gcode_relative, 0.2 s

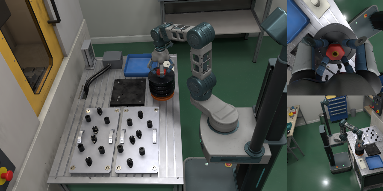R 380 -336 174, 0 0 -100, -10 99 0, 63, tips 0 -41 157, 41 0 157, 0 41 157, -42 0 157. Base. Camera 304 899 1203, 11 -70 -70, -99 -7 -9

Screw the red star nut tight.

G91 G1 X0.0 Y0.0 Z0.0 A0.0 B0.0 C0.0 S54.9
M100 (thumb) 0.0 3.0 0.0
M100 (index) -3.0 0.0 0.0
M100 (middle) 0.0 -3.9 0.0
M100 (ring) 2.5 0.0 0.0
